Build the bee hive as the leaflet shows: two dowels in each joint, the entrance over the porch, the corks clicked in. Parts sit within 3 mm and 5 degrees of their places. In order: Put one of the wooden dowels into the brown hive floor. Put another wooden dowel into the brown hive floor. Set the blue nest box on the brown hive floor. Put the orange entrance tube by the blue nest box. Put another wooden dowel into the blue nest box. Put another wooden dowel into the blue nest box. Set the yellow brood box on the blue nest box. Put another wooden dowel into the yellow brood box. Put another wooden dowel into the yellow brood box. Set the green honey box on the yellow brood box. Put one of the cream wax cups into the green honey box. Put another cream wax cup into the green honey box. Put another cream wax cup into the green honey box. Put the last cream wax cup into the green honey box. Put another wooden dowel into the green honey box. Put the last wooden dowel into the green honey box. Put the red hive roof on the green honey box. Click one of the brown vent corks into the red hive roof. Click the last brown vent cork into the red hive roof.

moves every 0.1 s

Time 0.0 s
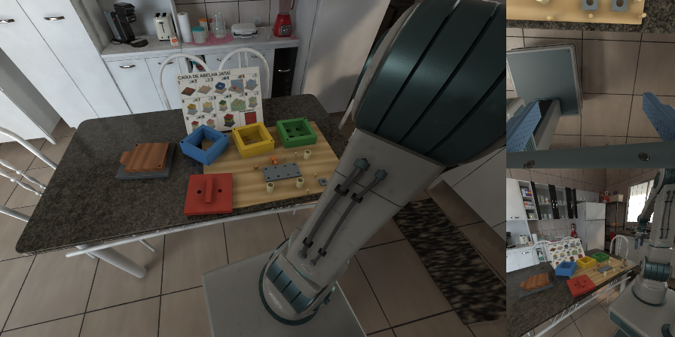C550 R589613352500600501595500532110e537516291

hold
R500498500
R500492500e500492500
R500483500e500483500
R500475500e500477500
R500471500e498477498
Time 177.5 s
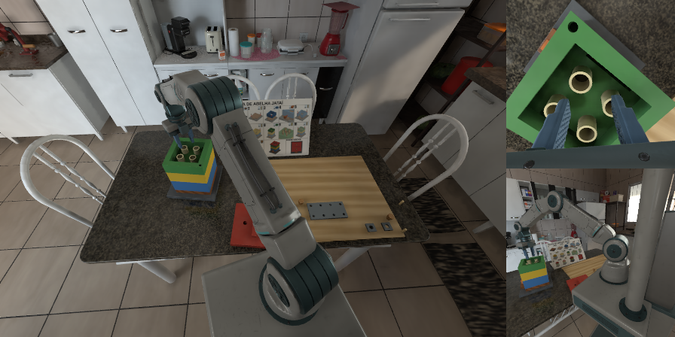C550 R436643412499600501578500563044e484556346

R550491485500503500500
R555496483499503500500
R557499482499503500500
R558501482500504500500
R558502482500504499500
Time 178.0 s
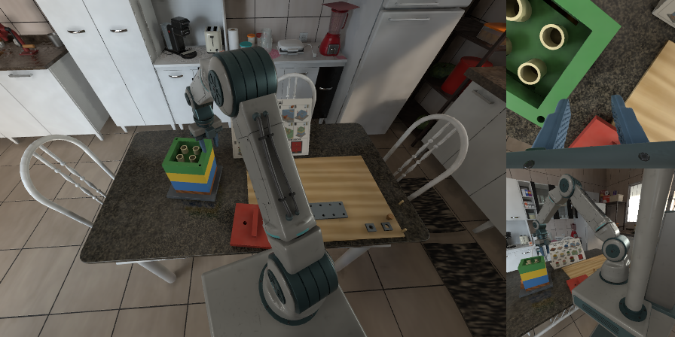C550 R464642403499600501581501558044e499539338

R557503482500504499500
R557504482499503500500
R557505482499503500500
R557505482500504500500
R556506482500504500500
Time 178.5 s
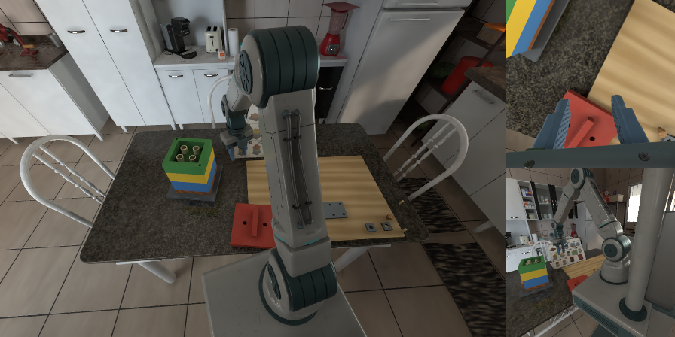C550 R492645394499600501585501553044e512530330

R556507482500504500500
R557507482499503499500
R557507482499503499500
R556508482500504500500
R556508482500504500500
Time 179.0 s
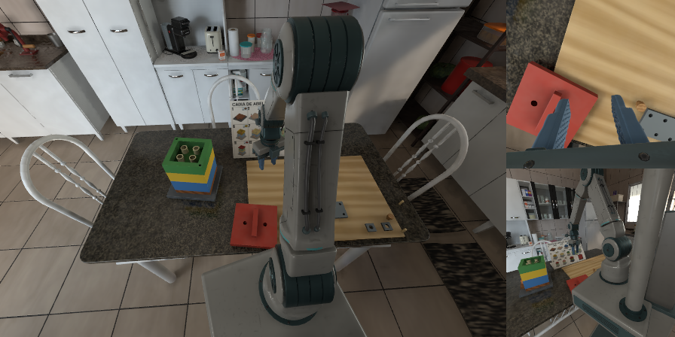C550 R520649384499600501588501547044e523526325

R556509482500504500500
R556509482500503499500
R556509482500503499500
R556509482500504500500
R556510482500504500500
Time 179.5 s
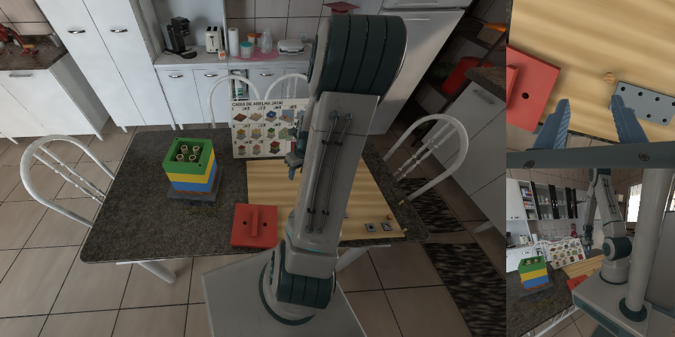C550 R549653375499600501591500542044e534525323

R556511483500504500500
R555511482499503499500
R555511482500504499500
R556512482500504500500
R556512482500504500500
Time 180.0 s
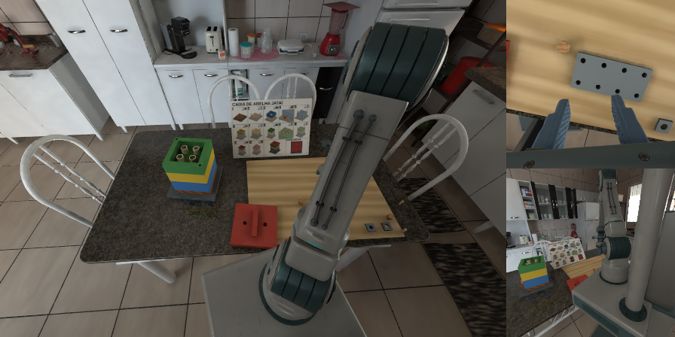C550 R577659366499600501593501536044e548528324

R556512483500503500500
R555512483500503499500
R555513482500504499500
R555514482500504500500
R555514483500504500500
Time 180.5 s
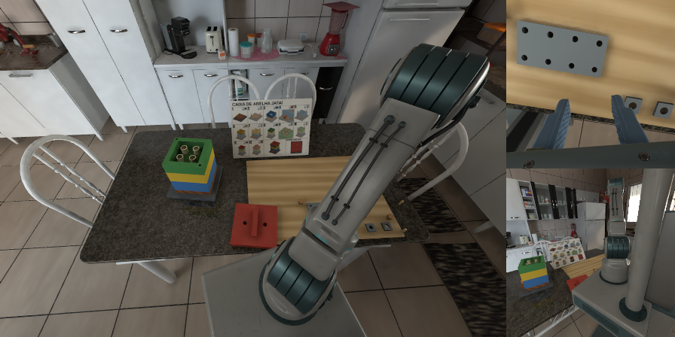C550 R605666356499600501595501530044e565534324

R555514483500503500500
R554515483500503499500
R555515482500504499500
R554516482500504499500
R554517483500504500500
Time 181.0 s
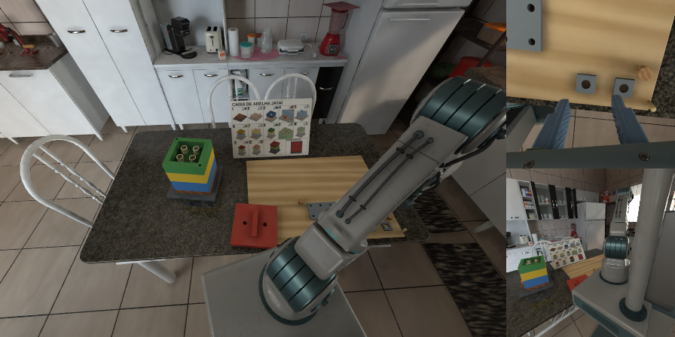C550 R632673347500600500597500524044e583545321

R553519484500503500500
R553521483500503500500
R549522484500503499500
R542522487500503499500
R530520491500503499500
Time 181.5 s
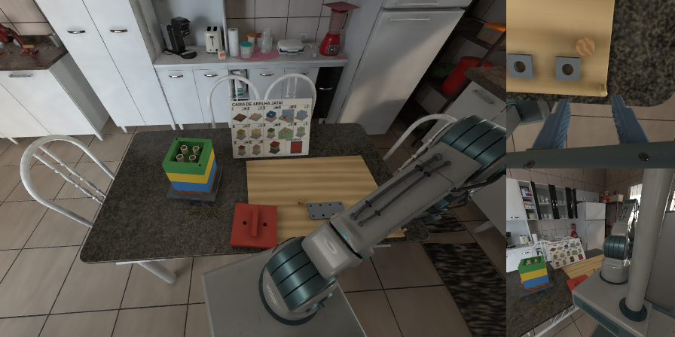C550 R656684339499600500598501519044e599561318

R518517494
R508511497
R502505499
R500501500
hold
hold
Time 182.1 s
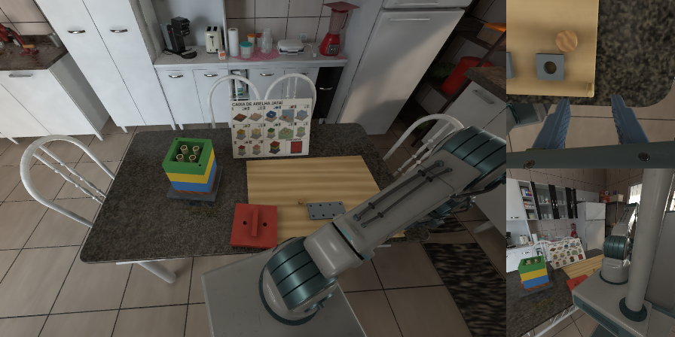C550 R660688338500600500598500518044e603566317

R500506500
R500513500
R500519500
R500519501
R499516500
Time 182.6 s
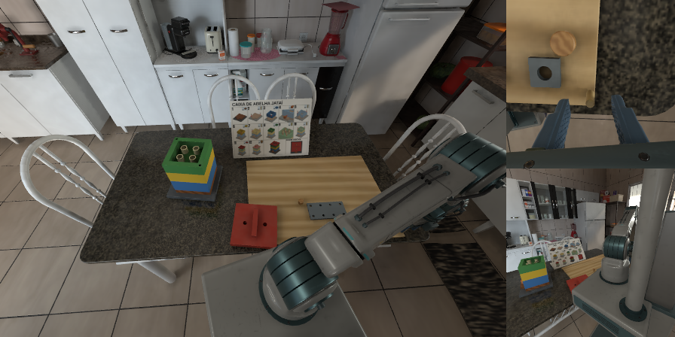C550 R660695338500600500598500518044e605570318

R500511500
R500506500
hold
hold
hold
R500500500500501500460
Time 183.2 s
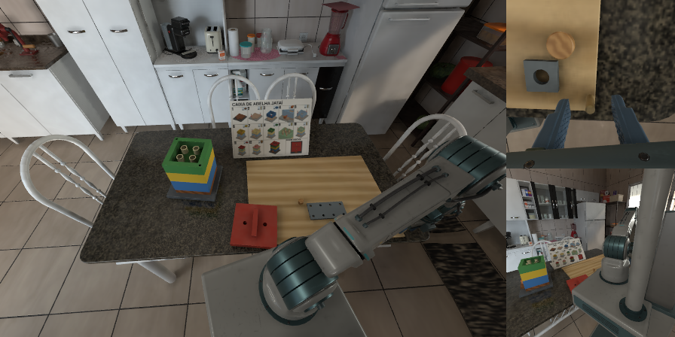C550 R660697338500600500598500518044e606573319

R500500500500501500460
R500500500500500500465
hold
R500498500
R500491500
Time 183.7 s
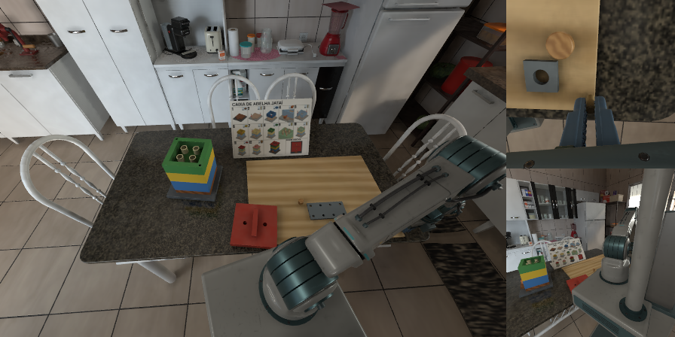C550 R660697338500600500598500517008e606573319

R498482501
R488474502e486477503
R477469505
R464468508
R455469510
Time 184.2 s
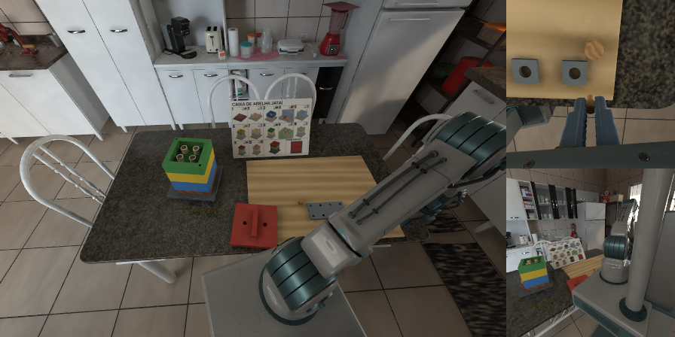C550 R649683341501600501598499518008e598560320

R448473511
R446476512
R446479512
R446480512
R445481512
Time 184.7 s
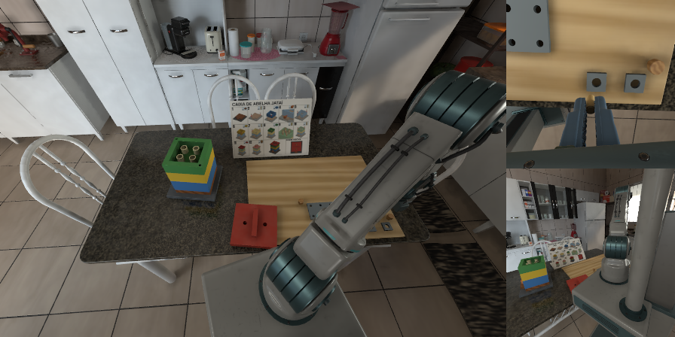C550 R622672347501600500598499518008e580543322

R444482512
R445483512
R445484513
R444484513
R444485513
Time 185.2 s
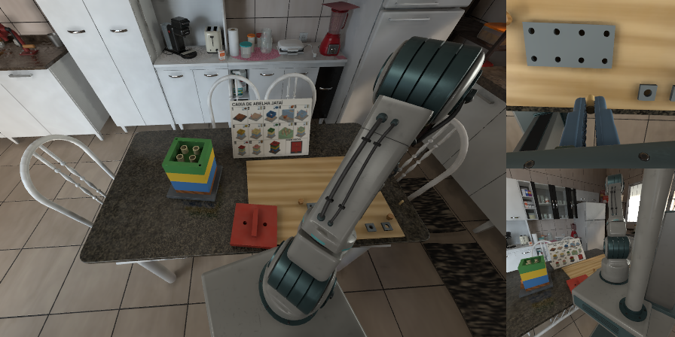C550 R594664354500600500598500518008e561532323

R444486512
R444486512
R444486512
R444487513
R444488513500501500500
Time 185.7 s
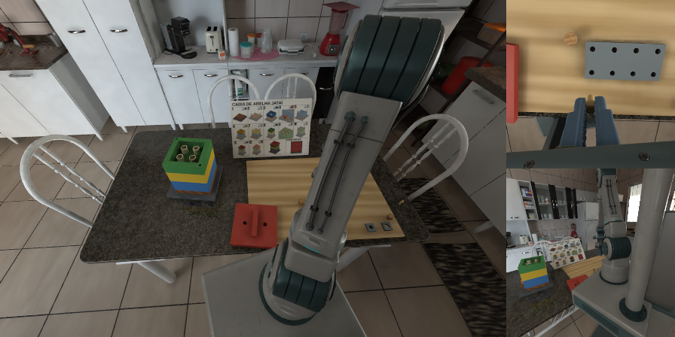C550 R566657360500600500598500517008e543525320

R444488513
R444487513
R444488512
R443489513
R443489513
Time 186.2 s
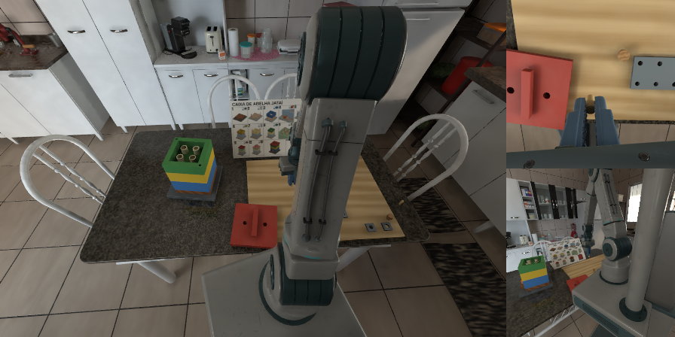C550 R537651367500600500599500517008e529522316

R443489513
R444489513
R444490513
R443490513
R443491513
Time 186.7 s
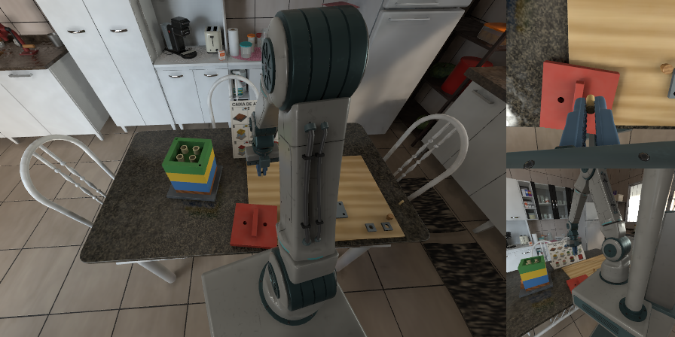C550 R508645374500600500599500517008e519522316

R443491513
R443491513
R443491513
R443492513
R443492513
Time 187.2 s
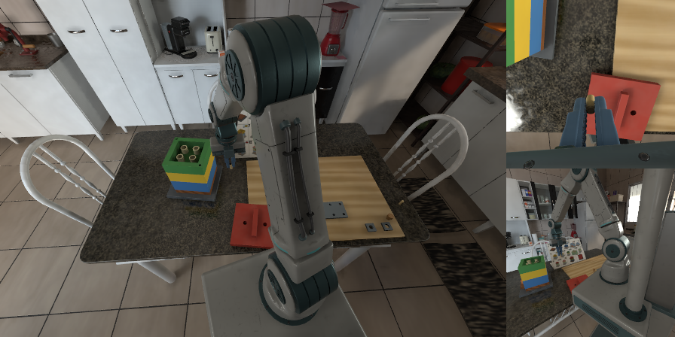C550 R480641381500600500599500517008e508525319

R443493513
R444493513
R449495512
R456497510
R469499507
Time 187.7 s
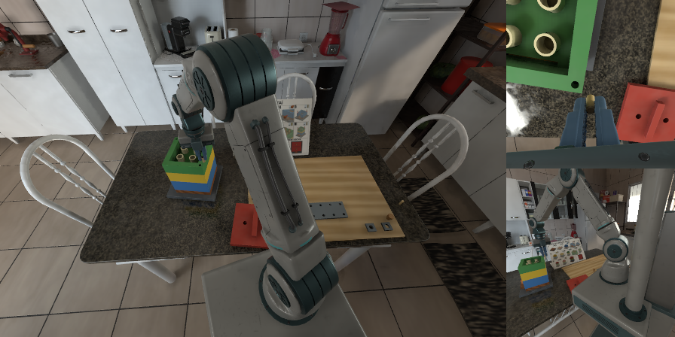C550 R454638386500600499599500517008e497532325

R480501504
R491501502
hold
hold
hold
hold
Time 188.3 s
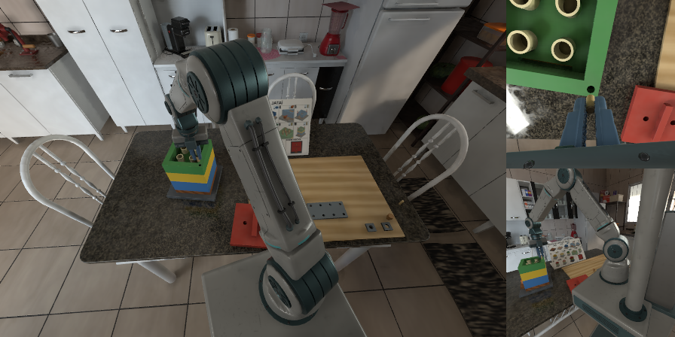C550 R451638387500600500599500517008e494534327

R500506500500501500500
R501512500
R501515500
R500513501
R500509500
